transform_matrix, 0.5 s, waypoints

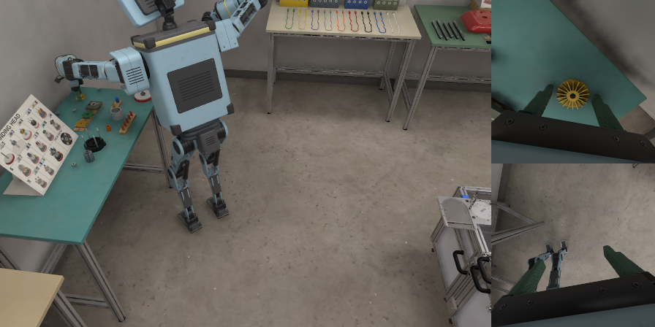R 330 -332 992, 0 1 -100, 0 -100 -1, 110. L 598 434 832, -1 0 -100, 97 -24 -1, 74. Base. Camera -1569 637 2107, 61 -38 -70, -55 -84 -2
right matrix: 1.000 0.000 -0.005 0.330 0.000 -1.000 0.011 -0.332 -0.005 -0.011 -1.000 0.992; gripper: 0.110
left matrix: 0.235 0.972 -0.006 0.598 0.972 -0.235 0.003 0.434 0.002 -0.007 -1.000 0.832; gripper: 0.074
base: 0.000 0.000 0.000

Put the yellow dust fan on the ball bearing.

right matrix: 1.000 0.000 -0.005 0.330 0.000 -1.000 0.012 -0.332 -0.005 -0.012 -1.000 0.992
left matrix: 0.235 0.972 -0.006 0.598 0.972 -0.235 0.004 0.434 0.002 -0.007 -1.000 0.838; gripper: 0.045
